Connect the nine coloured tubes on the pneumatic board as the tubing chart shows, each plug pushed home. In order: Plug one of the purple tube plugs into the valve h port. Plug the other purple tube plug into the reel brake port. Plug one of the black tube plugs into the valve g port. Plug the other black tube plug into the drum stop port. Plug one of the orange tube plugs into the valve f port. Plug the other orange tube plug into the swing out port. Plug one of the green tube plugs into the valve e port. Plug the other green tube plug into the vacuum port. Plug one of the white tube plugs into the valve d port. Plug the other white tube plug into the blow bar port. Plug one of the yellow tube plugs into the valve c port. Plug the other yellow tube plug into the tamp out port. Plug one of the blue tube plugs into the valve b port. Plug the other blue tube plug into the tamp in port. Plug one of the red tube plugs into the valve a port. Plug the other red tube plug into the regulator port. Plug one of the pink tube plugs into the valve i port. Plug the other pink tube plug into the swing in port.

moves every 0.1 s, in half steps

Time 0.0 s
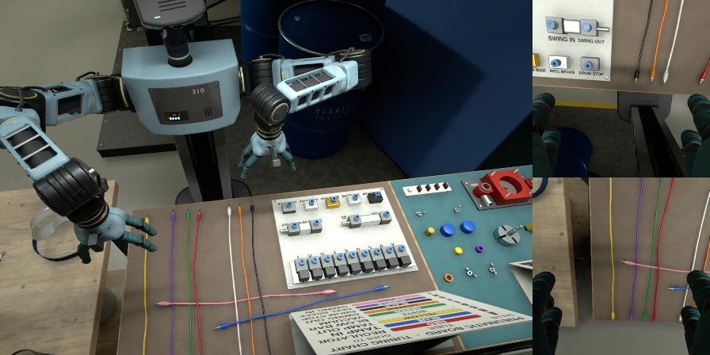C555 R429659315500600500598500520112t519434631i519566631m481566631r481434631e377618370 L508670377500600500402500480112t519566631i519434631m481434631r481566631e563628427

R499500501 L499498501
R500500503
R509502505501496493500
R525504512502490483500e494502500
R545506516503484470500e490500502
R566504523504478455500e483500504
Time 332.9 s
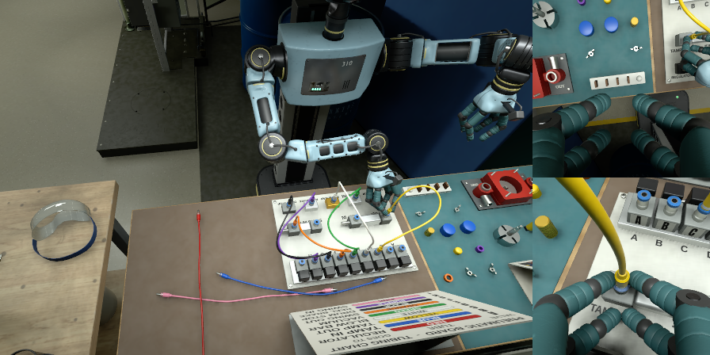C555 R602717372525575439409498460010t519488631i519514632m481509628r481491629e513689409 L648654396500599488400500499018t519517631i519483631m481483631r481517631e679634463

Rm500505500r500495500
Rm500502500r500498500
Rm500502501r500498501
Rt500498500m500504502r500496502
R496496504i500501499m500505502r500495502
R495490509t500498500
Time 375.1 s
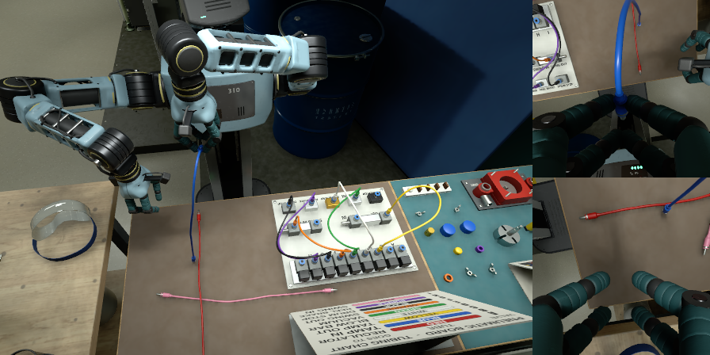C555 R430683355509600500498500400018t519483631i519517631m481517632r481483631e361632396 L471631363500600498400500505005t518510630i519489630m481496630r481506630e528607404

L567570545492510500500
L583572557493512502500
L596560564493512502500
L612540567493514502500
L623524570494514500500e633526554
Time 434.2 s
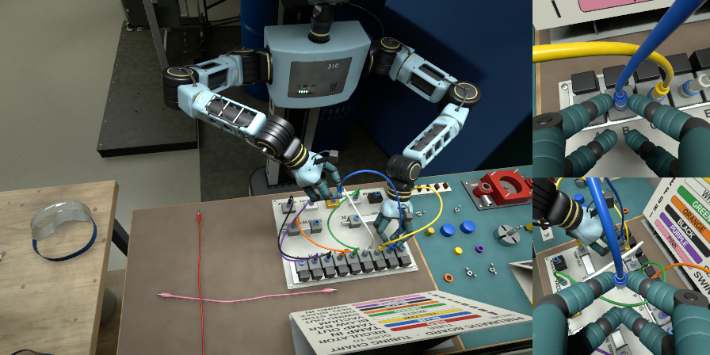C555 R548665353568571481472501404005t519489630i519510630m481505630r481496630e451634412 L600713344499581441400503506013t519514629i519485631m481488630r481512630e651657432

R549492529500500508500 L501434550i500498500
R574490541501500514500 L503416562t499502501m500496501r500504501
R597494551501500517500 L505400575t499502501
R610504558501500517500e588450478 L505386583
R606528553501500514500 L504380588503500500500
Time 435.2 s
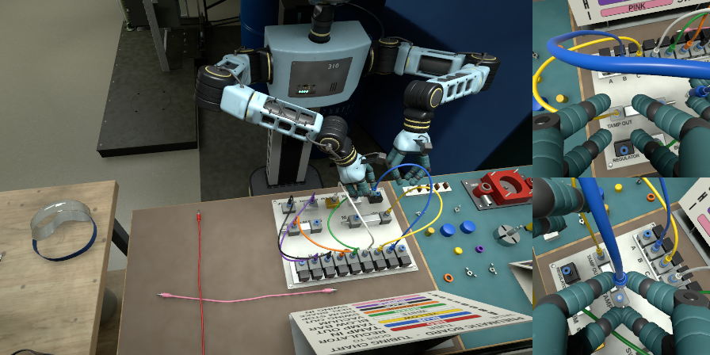C555 R576684365557580481472498404005t519489631i519510630m481505630r481496630e474628404 L601672372499587451400502506017t518517631i519483631m481483631r481517631e661641445

R510616501e523534481 L535400562545496498500
R504598501t500524486i500466476e518530484 L562414568545494501500
R501572501 L588430575543492501500
R500550503 L602442578540490501500
R499530501 L595454571533490500500
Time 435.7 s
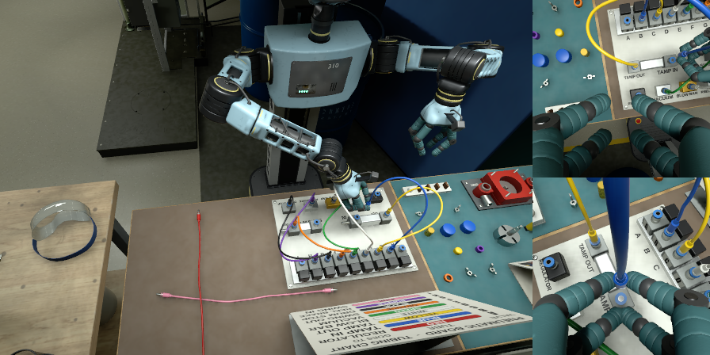C555 R578701365557580482472498404005t519489630i519510631m481505630r481496630e478633401 L616657386500597478400500501017t518517631i519483631m481483631r481517631e662635449

L576466556527492500500e514486535
L548478536e507484525
hold
R497500503 L509494508
hold
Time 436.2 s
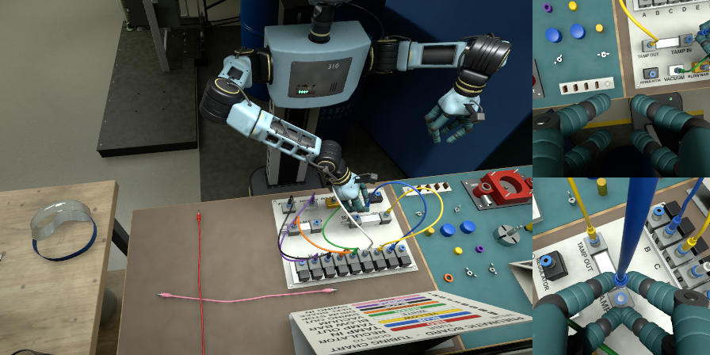C555 R578702365557580481472498404005t519489630i519510631m481505630r481496630e478634401 L624653392500599487400500499017t518517631i519483631m481483631r481517631e664633455

L500498503501500499500
hold
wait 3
R497498500 L496500502
hold
hold
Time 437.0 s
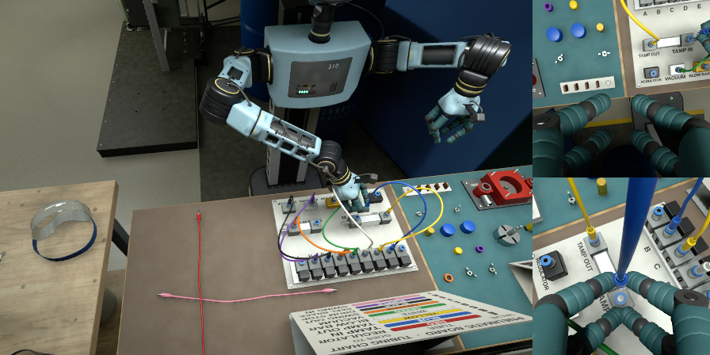C555 R578702365557580481472498404005t519489630i519510631m481505630r481496630e478634401 L624653392500599487400500499017t518517631i519483631m481483631r481517631e664633455

hold
R494502503
R487514505
R480530507499500501500
R480542507
R489546506e504510496
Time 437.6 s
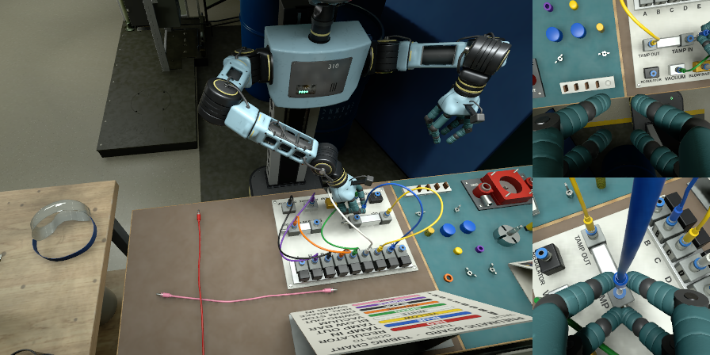C555 R575706365557580481472497404005t519489630i519510631m481505630r481496630e476635401 L624653392500599487400500499017t518517631i519483631m481483631r481517631e664633455

R493544505
R497538503
R497532503
R499526501
R499518501
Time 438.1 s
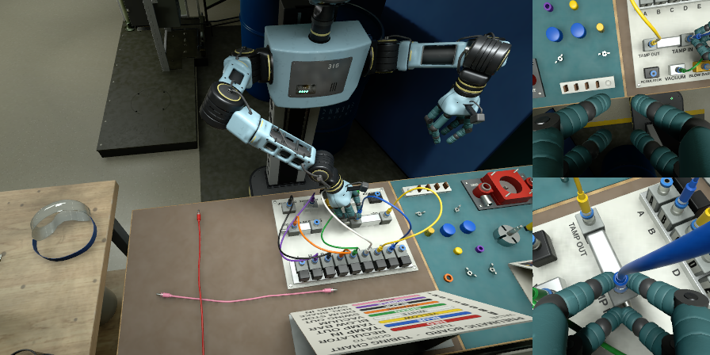C555 R575713365557580481472497404005t519489630i519510631m481505630r481496630e478638400 L624653392500599487400500499017t518517631i519483631m481483631r481517631e664633455

hold
hold
hold
hold
R499508501
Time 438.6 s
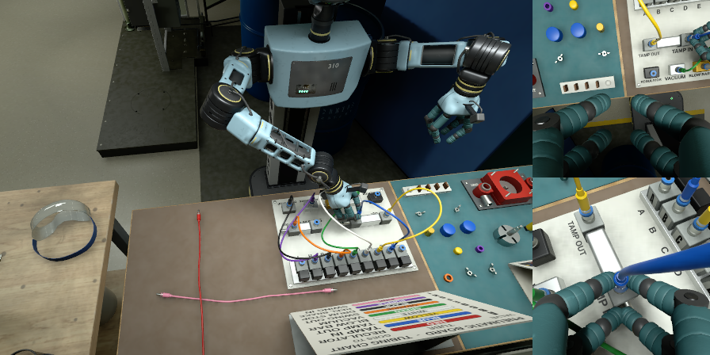C555 R575714365557580481472497404005t519489630i519510631m481505630r481496630e478638400 L624653392500599487400500499017t518517631i519483631m481483631r481517631e664633455

R499512501
R499516501
R499518501
R497520503499500501500
R497524503
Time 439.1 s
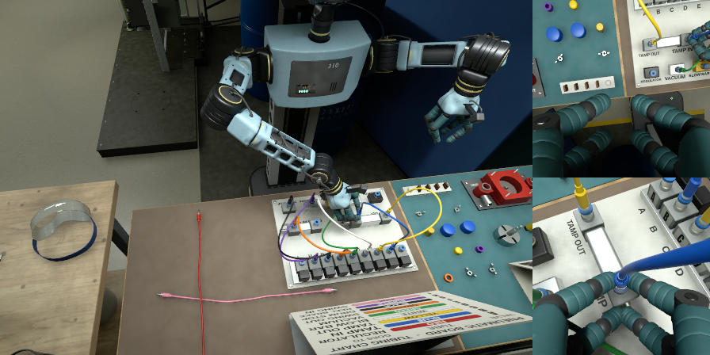C555 R575716365557580481472497404005t519490630i519511631m481505630r481496630e479639399 L624653393500599487400500499017t518517631i519483631m481483631r481517631e664633455

R497526503
R497528500
R497528500
R497530500
R500500500501500501500
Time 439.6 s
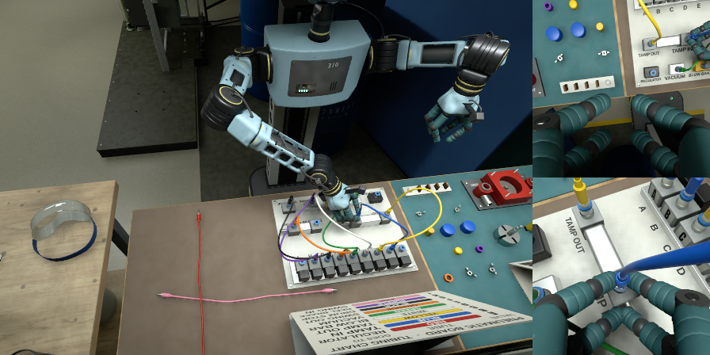C555 R575717366558579480472496404005t519490629i519511631m481506630r481496630e479640399 L624653393500599487400500499017t518517631i519483631m481483631r481517631e664633454

hold
R499500499
hold
hold
hold
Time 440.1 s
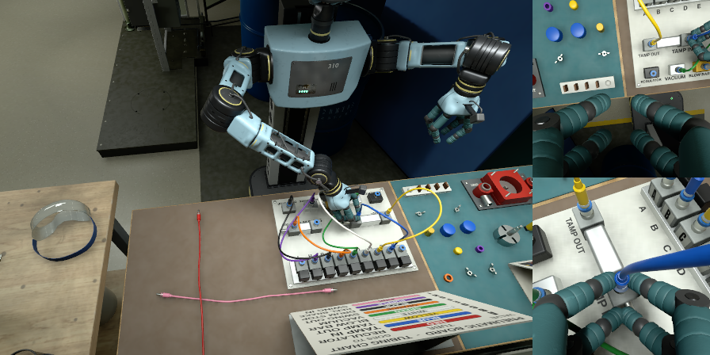C555 R575717365557580481472496404005t519490629i519511630m481505630r481496630e478640399 L624653393500599487400500499017t518517631i519483631m481483631r481517631e664633454

R496500502500500503500
hold
R497498500
hold
hold
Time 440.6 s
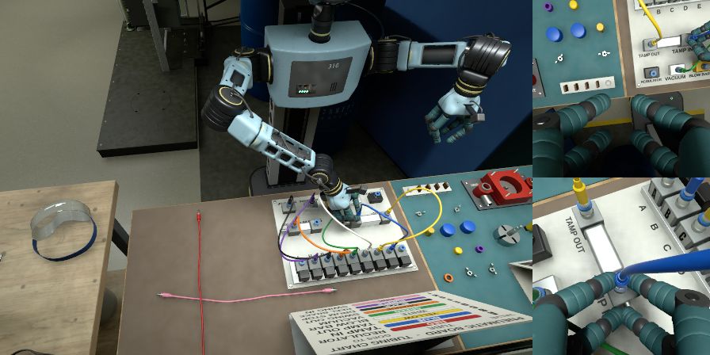C555 R575717365556580481473496404005t519490629i519511630m481505630r481496630e479639399 L624653392500599487400500499017t518517631i519483631m481483631r481517631e664633455

hold
R496498502t500520490i500467480m500472480r500528480
Rt500511495i500480490m500485490r500514491
Rt500499500i500498498m500503498r500496499
R499498501t500495501i500504500m500510501r500489501
Rt500495502i500505501r500488502
Ri500504501r500489502
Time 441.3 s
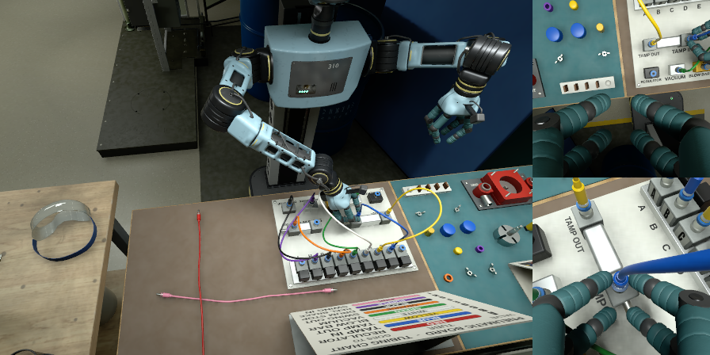C555 R575716365556580481472496404014t519484631i519515631m481514631r481486631e479639399 L624653392500599487400500499017t518517631i519483631m481483631r481517631e664633455

Rt500499500r500492501
Ri500501500
R496496504t500499499i500501499m500502500r500495500
R490490505i500501500
R482478508r500498500
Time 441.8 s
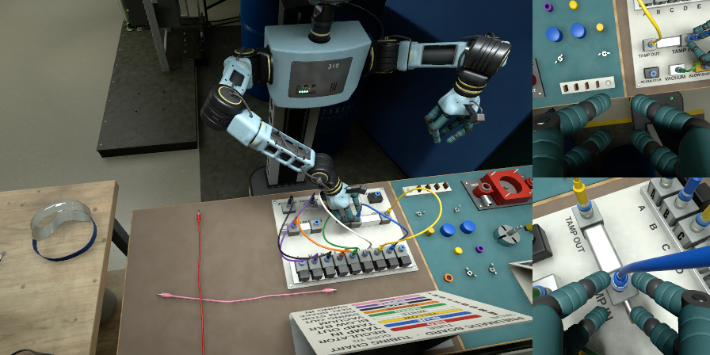C555 R574716365556580481472496404018t519483631i519517631m481516631r481479631e478639399 L624653392500599487400500499017t518517631i519483631m481483631r481517631e664633455

R474464511
R465446514502500504500r500501500
R457430517503500508500e461464521
R453412519506500517500r500502500
R449394521510500525500r500502500
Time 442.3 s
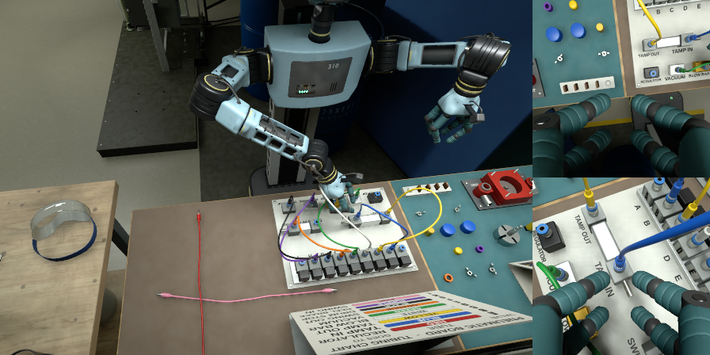C555 R567704368552583482472496404018t519483631i519517631m481517631r481481631e471633403 L624653392500599487400500499017t518517631i519483631m481483631r481517631e664633455

R449380521513500533500r500502500
R451370521514500538500r500502500e505440527
R457364515516500539500e521438525
R461358516516498539500e536438522
R471362514516498539500e553444519
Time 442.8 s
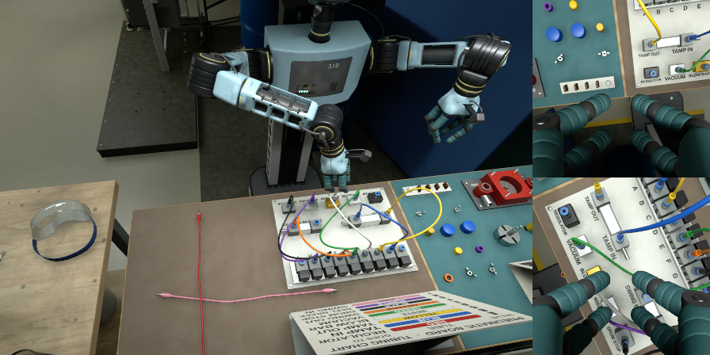C555 R557678371530595490473498404018t519483631i519517631m481517631r481483631e471621408 L624653392500599487400500499017t518517631i519483631m481483631r481517631e664633455

R478366512514500538500e566448517
R486382509513500533500
R492406509510500528500
R495438506
R497464506503500511500
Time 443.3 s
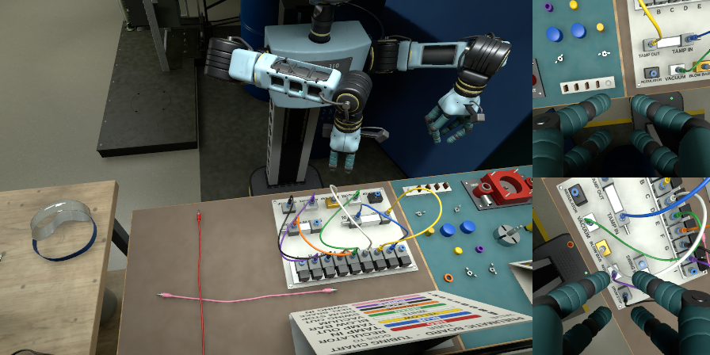C555 R555659372511599496473499404018t519483631i519517631m481517631r481483631e481613411 L624653392500599487400500499017t518517631i519483631m481483631r481517631e664633455

hold
hold
R497500503500500500500
hold
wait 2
B501495500
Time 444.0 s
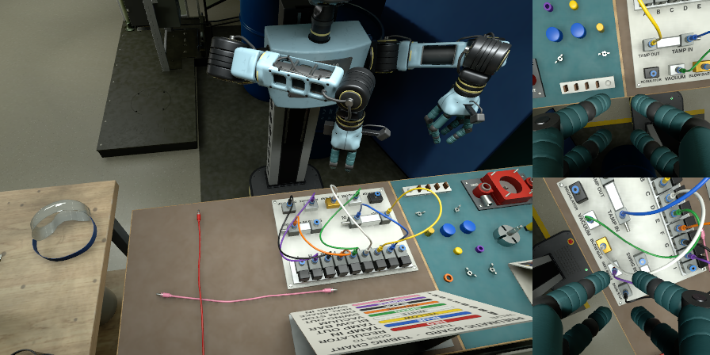C555 R555658372510599497473499404018t519483631i519517631m481517631r481483631e483613412 L624653392500599487400500499017t518517631i519483631m481483631r481517631e664633455

B502487500
B504477500
B506468500
B508459500
B509452500
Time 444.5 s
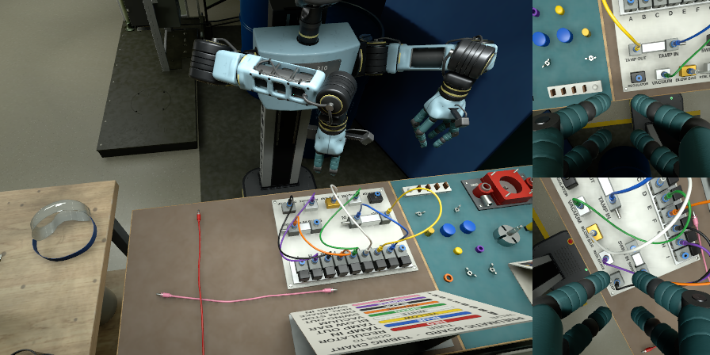C555 R542658368510599497473499404018t519483631i519517631m481517631r481483631e470613407 L611653388500599487400500499017t518517631i519483631m481483631r481517631e651632450

B510445500
B511439500
R497498503 B512435500
B513432500
B513429500
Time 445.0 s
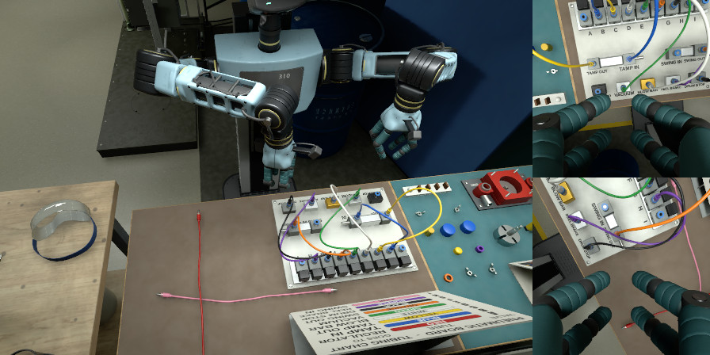C555 R512657357510599497473499404018t519483631i519517631m481517631r481483631e440613396 L581653377500599487400500499017t518517631i519483631m481483631r481517631e621633439

B513428501
B513430501
B512432500
B511435500
B511440500
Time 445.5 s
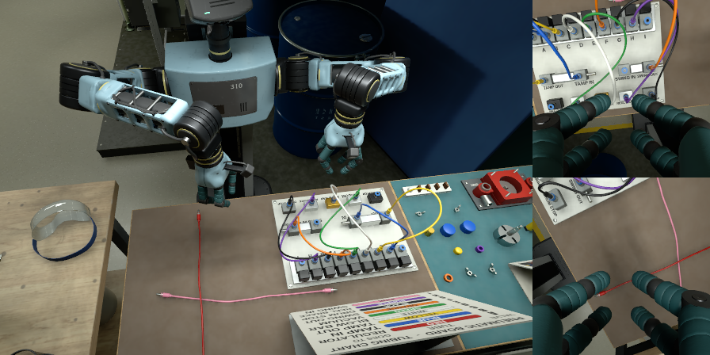C555 R477658345510599497474500404018t519483631i519517631m481517631r481483631e406613384 L546653365500599487400500499017t518517631i519483631m481483631r481517631e587633428

B510447500
B508453500
B507461500
B506470500
B504479500
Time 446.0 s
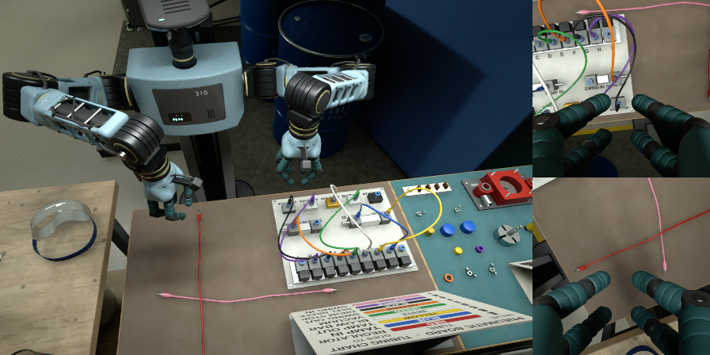C555 R455658337510599497474500404018t519483631i519517631m481517631r481483631e384613376 L523653357501599487400500499017t518517631i519483631m481483631r481517631e565633420

B502488500
hold
hold
hold
hold
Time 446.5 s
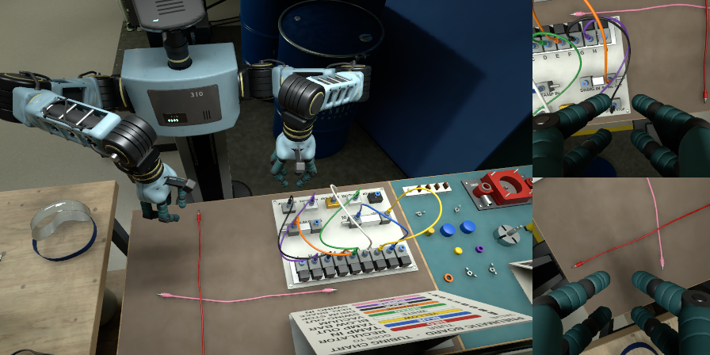C555 R453657336510599497474499404018t519483631i519517631m481517631r481483631e381613375 L522653357500599487400500499017t518517631i519483631m481483631r481517631e562633419

hold
hold
hold
hold
hold
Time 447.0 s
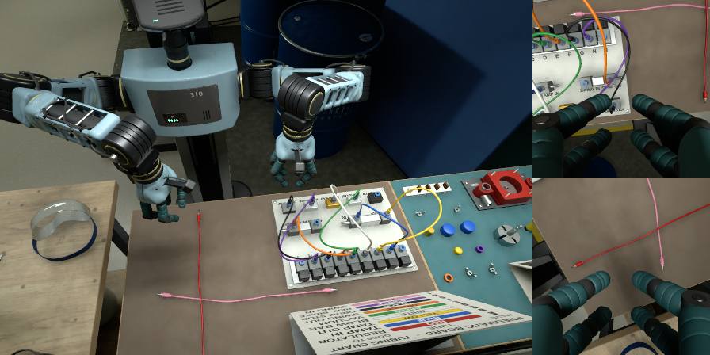C555 R453658336510599497474499404018t519483631i519517631m481517631r481483631e381613375 L522653356500599487400500499017t518517631i519483631m481483631r481517631e562633419

R486500503500494497500 L483504504503500500500
R471502506500488494500 L463510504508500500500
R444504508501478490500 L432522506516498501500e472476469
R423506510504468487500 L404532507521498500500e458472454
R404508513504460484500 L381540508527496500500e445474439
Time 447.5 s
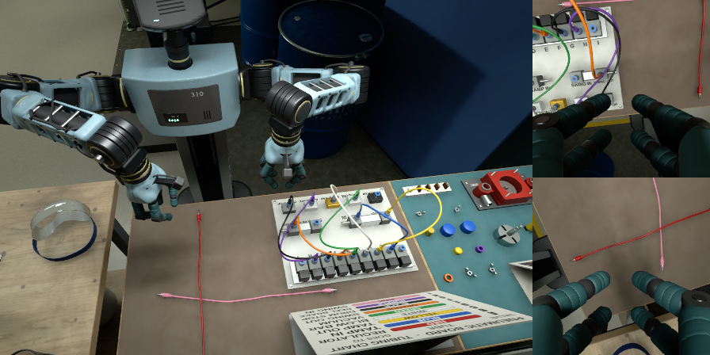C555 R446658337514599498483501401018t519483631i519517631m481517631r481483631e372615376 L514656357500600494400500498018t518517631i519483631m481483631r481517631e558630414

R397510514503454481500 L372544510530496500500e435484426
R394510514503452481500 L366548510531496501500e426490421
R394510514503452481500 L366550510531496504500e419496420
R394510514505452483500 L367552509531496504500
R396510516505452483500 L373558508531496504500
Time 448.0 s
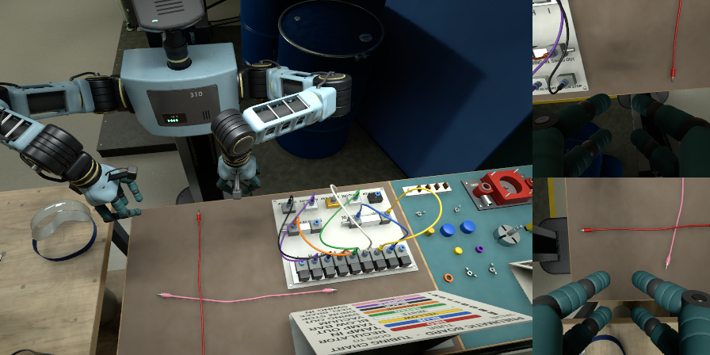C555 R426660339526596507516503401018t519483631i519517631m481517631r481483631e351624380 L487666358500599516400500495018t518517631i519483631m481483631r481517631e544628399

R396510516505452483500 L383572506530498503500
R399510516503452481500 L395586505530498503500
R404510515504454484500e450540530 L409602501528498502500
R414508514504458484500e462532527 L418612498527496503500
R434506510502466489500 L425618496527496503500
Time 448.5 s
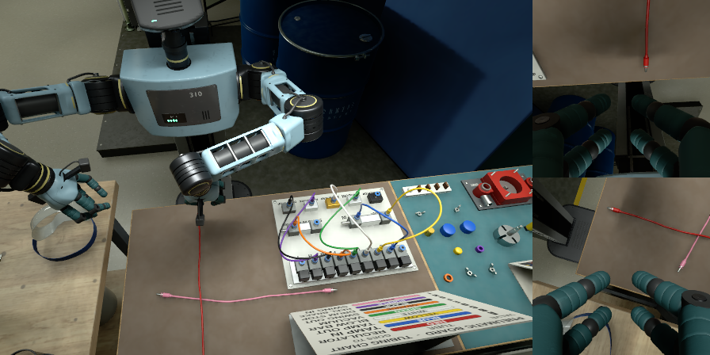C555 R406662342534592519546501411018t519483631i519517631m481517631r481483631e338634386 L466683359498593536400501494018t518517631i519483631m481483631r481517631e527635386

R454504509502476491500 L430620496524496503500
L442616501521496503500
L455612505516498504500
L472604510509498502500
L486592512e480540492
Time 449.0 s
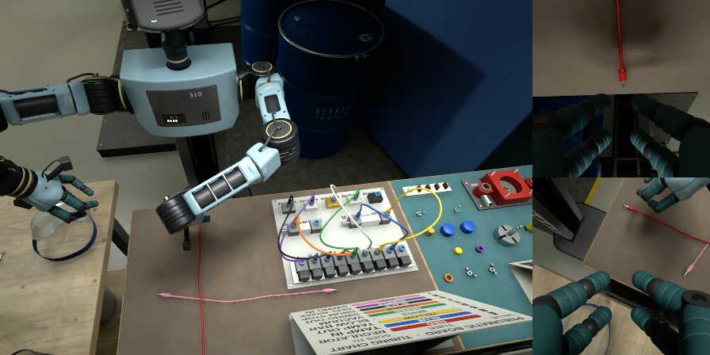C555 R400663343536590523555500417018t519483631i519517631m481517631r481483631e336636388 L454706359496587550400501492018t518517631i519483631m481483631r481517631e515650380

L496572513e491532495
L500552511e499520499
R500498503 L502530507
hold
hold
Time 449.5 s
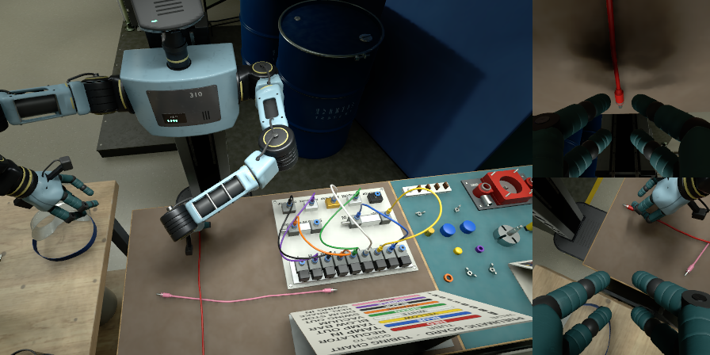C555 R400663343536590523555500417018t519483631i519517631m481517631r481483631e336636388 L454717360496587550400500492018t518517631i519483631m481483631r481517631e515654380

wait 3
R503498503
R506498503 L504500501
hold
hold
L503498503
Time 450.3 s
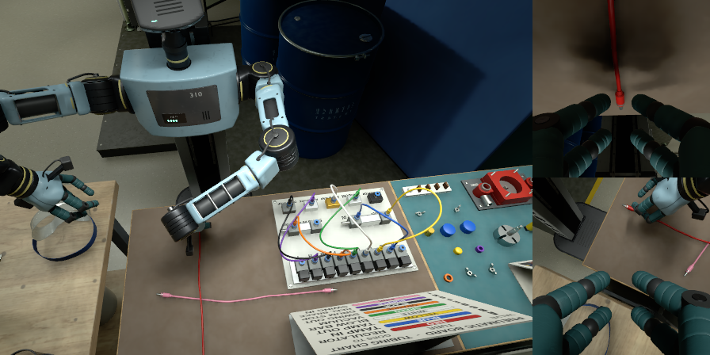C555 R400663343536590523555500417018t519483631i519517631m481517631r481483631e336636388 L454717360496587550400500492018t518517631i519483631m481483631r481517631e515654380

hold
hold
L505516515500496500500t500495500i500504500m500504500r500496500
L507532525500492500500
L506546532500488500500t500495500i500504500m500504500r500496500
L503546532500488500500i500504500m500504500r500496500
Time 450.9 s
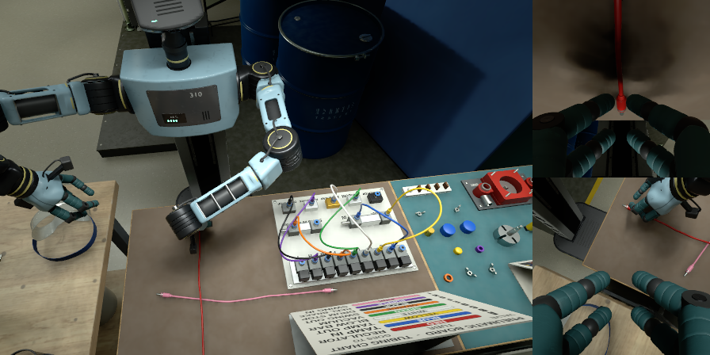C555 R400663343536590523555500417018t519483631i519517631m481517631r481483631e336636388 L454722363494587549401500487008t518511631i519487631m481487631r481513631e518655380

L501536528t500495498i500507497m500507497r500493497
L498522526t500499500i500502500m500502500r500498500
L498512523t500496499i500506498m500506498r500494498
L498504523t500502501i500499502m500499502r500501502
L498502526m500498501r500502501
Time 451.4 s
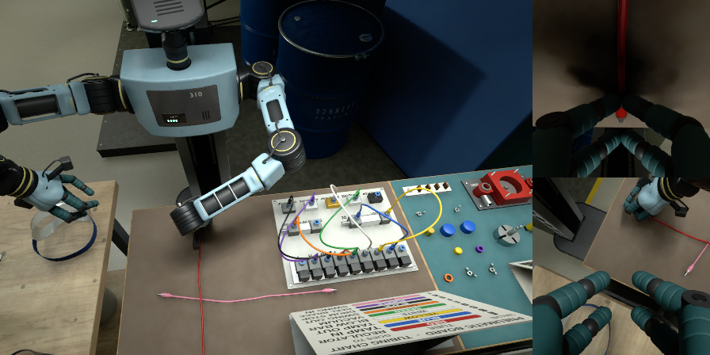C555 R400663343536590523555500417018t519483631i519517631m481517631r481483631e336636388 L454726368493587549401500485001t518509631i519491630m481492630r481508630e520657381

L497500533
L496498548
L493498561
L492498571
L492500574
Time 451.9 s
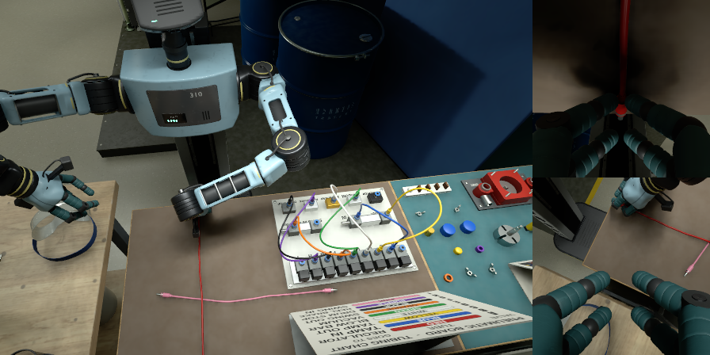C555 R400663343536590523555500417018t519483631i519517631m481517631r481483631e336636388 L452726378493587549401500485005t518511631i519490631m481490631r481510631e523657382

L493500564
L494500551503500500500
L499498531509500502500t501499500i500500499
L499498516517500505500t501506500i500493499m500494500r500506500
L502498504526500505500t501508500i500492499m500493500r500507500
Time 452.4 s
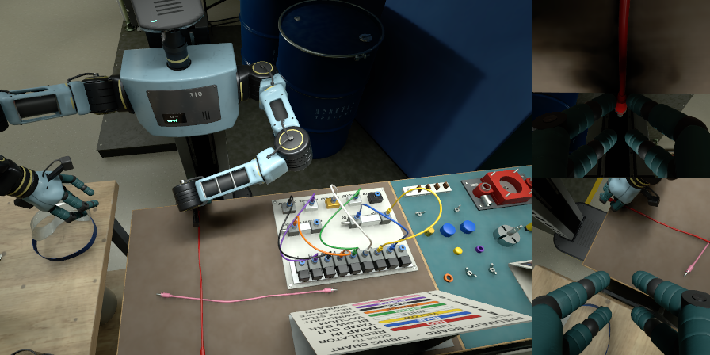C555 R400663343536590523555500417018t519483631i519517631m481517631r481483631e336636388 L451725386491584553401500485011t519514631i519487631m481487631r481513631e525657382

L503498497531500504500t500506500i500494500
L503498494534500504500
L501498496531500504500t499500500r500501500
L501498499523500505500
hold
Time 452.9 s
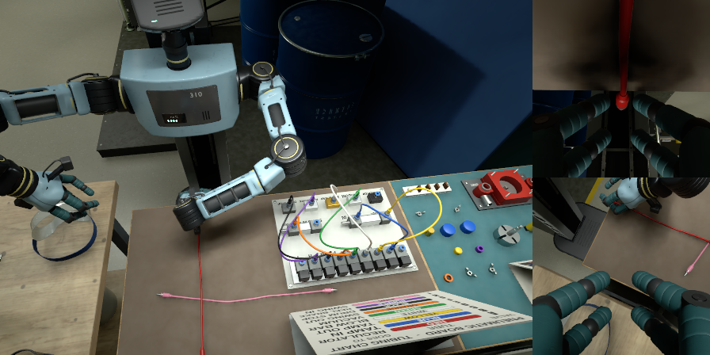C555 R400663343536590523555500417018t519483631i519517631m481517631r481483631e336636388 L451725385489571569401500485019t518518631i519483631m481483631r481517631e522664382

Li500501500
hold
hold
L500502508
L499504513
L498508517
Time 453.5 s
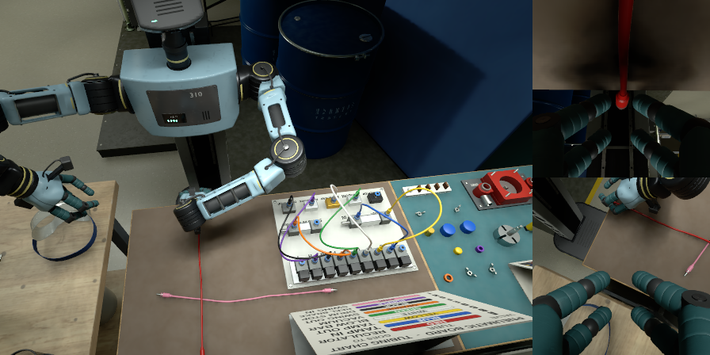C555 R400663343536590523555500417018t519483631i519517631m481517631r481483631e336636388 L451725386489570570401500485018t518518631i519483631m481483631r481517631e522664382

L498508514e496498499
L499506510
hold
hold
L503500503t500495500i500504500m500504500r500496500
hold
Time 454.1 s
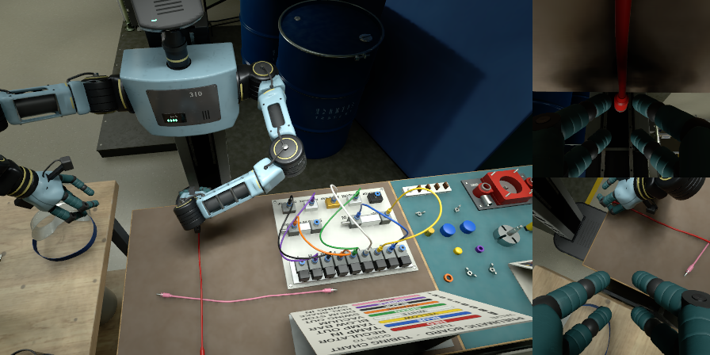C555 R400663343536590523555500417018t519483631i519517631m481517631r481483631e336636388 L450726388489570570401500485016t518516631i519484631m481483631r481516631e522664382

Lt500495500i500504500m500504500r500496500
Lt500495500i500504500m500504500r500495500
Lt500499500i500502500m500504500
Li500499500m500504500r500495500
Lm500504500r500495500
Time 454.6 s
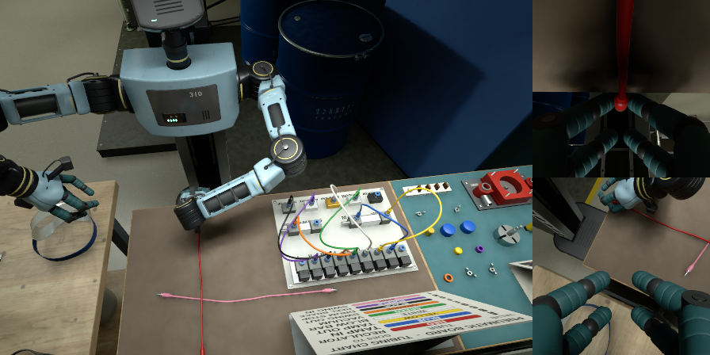C555 R400663343536590523555500417018t519483631i519517631m481517631r481483631e336636388 L451726388489571570401500485010t518513632i519487631m481490631r481510631e522664382

Lm500504500r500495500
Lm500505500r500496500
Lt500495498i500507498m500505498r500495498
Lt500486493i500521490m500518489r500482489
Lt500478488i500532481m500529479r500470479
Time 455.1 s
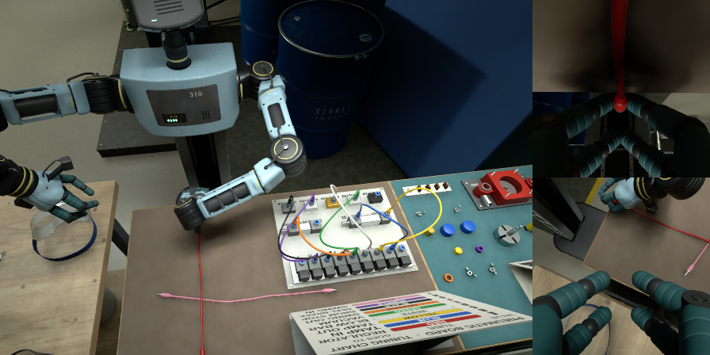C555 R400663343536590523555500417018t519483631i519517631m481517631r481483631e336636388 L451726388489571570401500485007t518511630i519488631m481494630r481505631e522664382

Lt500477486i500535477m500532476r500468475
Lt500478487m500531477r500469476
Lt500478488
hold
hold
R514508502499504504500 L501490501496502499500
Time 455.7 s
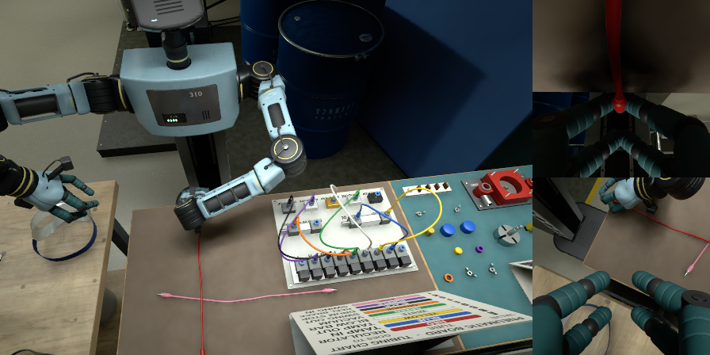C555 R400663343536590523555500417018t519483631i519517631m481517631r481483631e336636388 L451726388489571570401500485005t518509629i519488631m481495630r481504630e522664382

R530518500499510507500 L501480501490506499500
R556536495496522513500 L501460501483510498500
R579550491494532519500 L501440501474512498500
R597562489493540523500 L503414500467514497500
R608568488491546524500e560472455 L506394500462514497500
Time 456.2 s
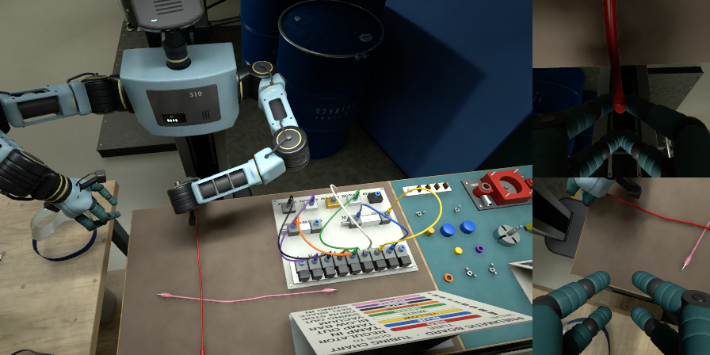C555 R413672341528595515539503408018t519483631i519517631m481517631r481483631e340634384 L451716387495581559400500492005t518509629i519488631m481495630r481504630e523656382

R614572488491548524500 L503378500459512498500
R617572488490548526500 L504368501459510498500
R614572488491546524500 L503362500460508499500e511400524
R608568488491544524500 L503358500460506499500
R590554490491536519500 L504358498459506500500
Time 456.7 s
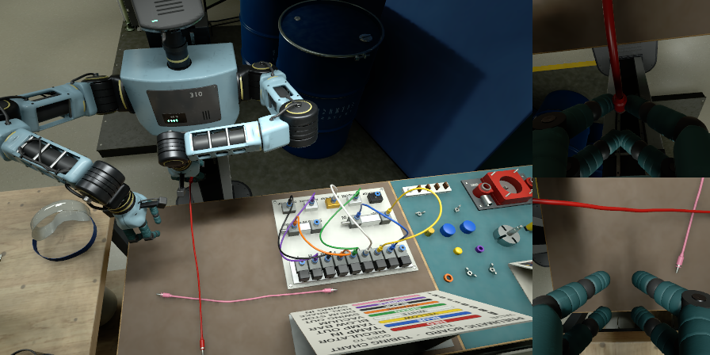C555 R435686337513599504508503400018t519483631i519517631m481517631r481483631e358628373 L451690386499594533400499498005t518509629i519488631m481495630r481504630e526637385

R568540494493528513500 L504358501459504500500t501479489i500535477
R540524498495516506500 L504358501459504500500
L507362501460506499500
L521372500463508499500
L541388505467512500500e533448550
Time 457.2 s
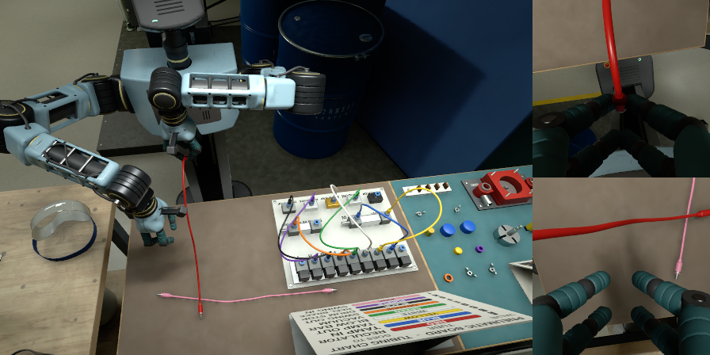C555 R441691337509600500498500400018t519483631i519517631m481517631r481483631e368627369 L453662385500600506400499502005t519509630i519488631m481495630r481504630e528620394

L571410508472516501500
R504498501 L598428514476520502500
R517502502 L624444519480524501500
R533504500e534496493 L635456521483526501500
R561510499 L633466521487526499500
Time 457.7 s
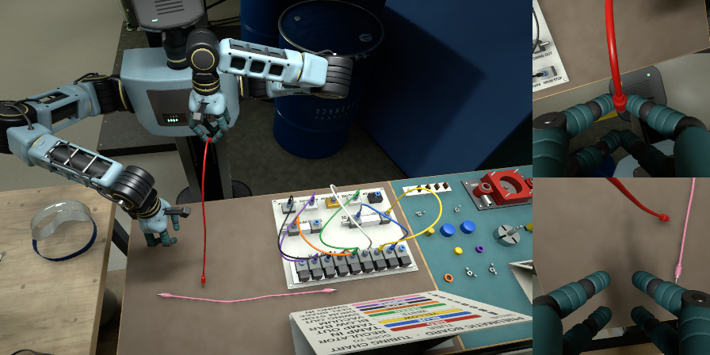C555 R444691337509600500498500400018t519483631i519517631m481517631r481483631e369627369 L474649387497599489401499517005t519509630i519488631m481495630r481504630e544619406

R586516498 L618472519490524499500
R603520497 L594478516493518499500e565532557
R606520497 L567486510496512499500
R589516498 L537492507
R568512500 L516496504499504499500
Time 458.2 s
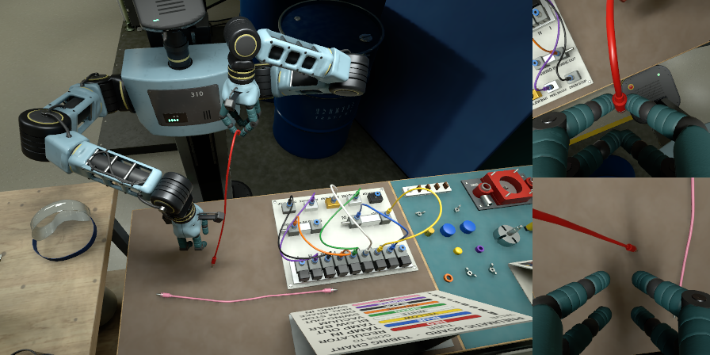C555 R463695336508600501498501400018t519483631i519517631m481517631r481483631e387629365 L490646389495599485404500527005t519509630i519488631m481495630r481504630e557625417

R538508500 L503498503t499479489i501535476
hold
R504500501
hold
hold
hold
